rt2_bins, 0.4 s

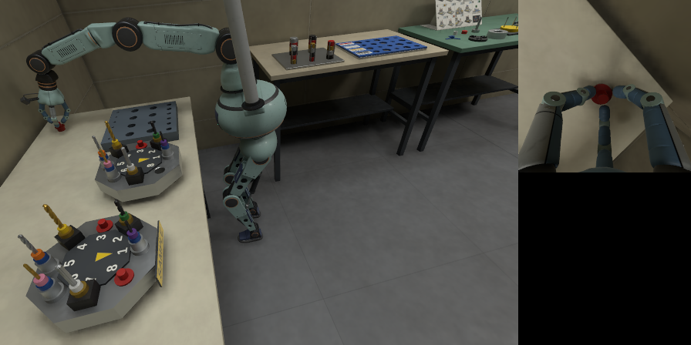R 751 72 903, 26 3 -97, 38 -92 7, 30, tips 0 -23 146, 20 11 147, -20 11 147. Base. Camera -58 1191 1437, -3 -77 -63, -100 8 -5

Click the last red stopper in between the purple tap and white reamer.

0 128 128 126 128 128 128 211 128 132 128 125 126 128 132 126 128 128 128 128
